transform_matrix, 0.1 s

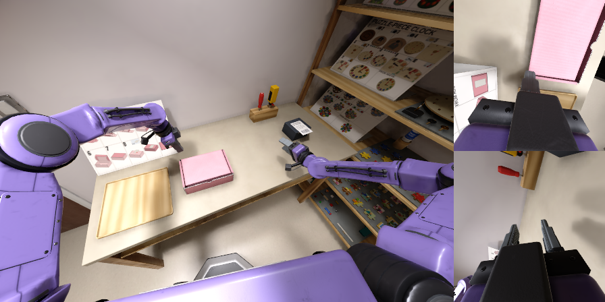R 589 -388 128, 93 22 -29, -16 -47 -87, 48. L 625 127 151, 3 -24 -97, -99 -14 0, 0. Base. Camera 126 -13 694, 63 -11 -77, -17 -99 0
right matrix: 0.331 -0.163 0.929 0.589 -0.856 -0.466 0.223 -0.388 0.397 -0.870 -0.294 0.128; gripper: 0.048
left matrix: 0.137 -0.990 0.031 0.625 -0.961 -0.140 -0.239 0.127 0.241 0.003 -0.970 0.151; gripper: 0.000
base: 0.000 0.000 0.000

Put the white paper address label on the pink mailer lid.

right matrix: 0.217 -0.179 0.960 0.592 -0.923 -0.357 0.143 -0.425 0.317 -0.917 -0.243 0.120; gripper: 0.044
left gripper: 0.001
base: 0.000 0.000 -0.001
